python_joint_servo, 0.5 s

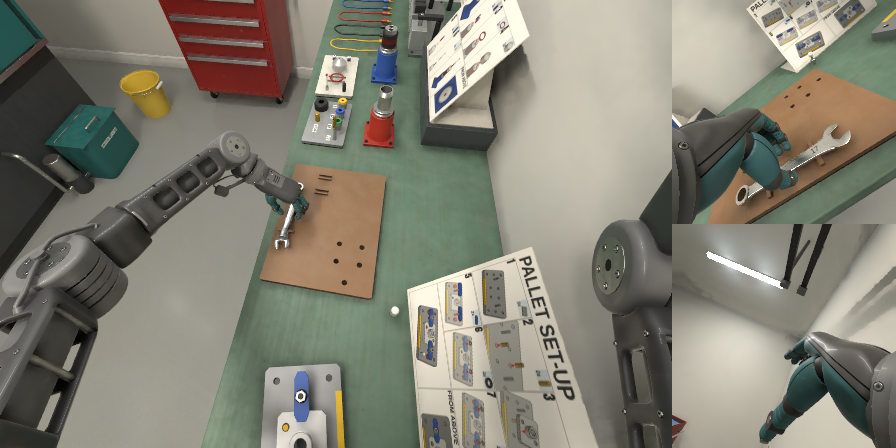R joints 86 12 -16 97 16 -72 24, 604 -151 1692, 90 23 -37, 38 -1 92, 96, tips 15 -12 123, 21 106 124, 4 106 125, -13 107 122. L joints 67 30 -77 52 114 -71 -85, 620 177 945, 0 -5 -100, 8 100 -5, 32, tips 16 -23 125, 24 -70 126, 7 -70 125, -10 -40 66. Torso joints 450. Base. Head 6 60. Camera 226 7 1597, 49 5 -87, 11 -99 0
right.servo_j([1.498, 0.212, -0.282, 1.696, 0.280, -1.259, 0.411])
right.gripper.move(0.096)
right.move_thumb(0.015, -0.012, 0.123)
right.move_index(0.021, 0.106, 0.124)
right.move_middle(0.004, 0.106, 0.125)
right.move_ring(-0.013, 0.107, 0.122)
left.servo_j([1.165, 0.526, -1.343, 0.905, 1.994, -1.236, -1.483])
left.gripper.move(0.032)
left.move_thumb(0.016, -0.023, 0.125)
left.move_index(0.024, -0.070, 0.126)
left.move_middle(0.007, -0.070, 0.125)
left.move_ring(-0.010, -0.040, 0.066)
torso.move(0.450)
base.move(0.000, 0.000, 0.000)
head.move(0.110, 1.050)

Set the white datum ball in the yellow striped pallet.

right.servo_j([1.499, 0.212, -0.282, 1.695, 0.280, -1.259, 0.411])
left.servo_j([1.235, 0.618, -1.371, 1.133, 1.998, -1.218, -1.315])
left.move_middle(0.007, -0.071, 0.125)
